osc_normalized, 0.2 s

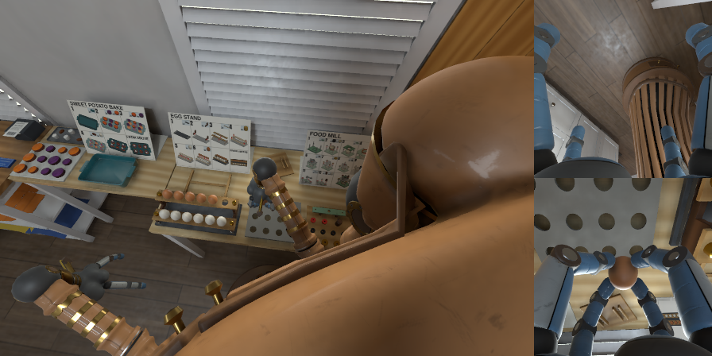R 419 -240 130, 7 -1 -100, 100 6 7, 37, tips 0 -28 178, 28 0 178, 0 29 178, -28 0 178. L 435 417 131, 0 0 -100, 86 -50 0, 195, tips 0 110 179, 110 0 179, 0 -110 179, -110 0 179. Base. Camera 89 -37 991, 42 -28 -86, -56 -83 0

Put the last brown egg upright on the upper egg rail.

[0.149, 0.224, 0.096, 0.016, -0.037, 0.004, 0.77, 0.000, 0.000, 0.000, 0.000, 0.000, 0.000, 0.000, 0.000, 0.000, 0.000, 0.000, 0.000, 0.000, 0.000, 0.000, 0.000, 0.000, 0.000, -1.00, 0.000, 0.000, 0.000, 0.000, 0.000, 0.000, 0.000, 0.000, 0.000, 0.000, 0.000, 0.000, 0.000, 0.000, 0.000]
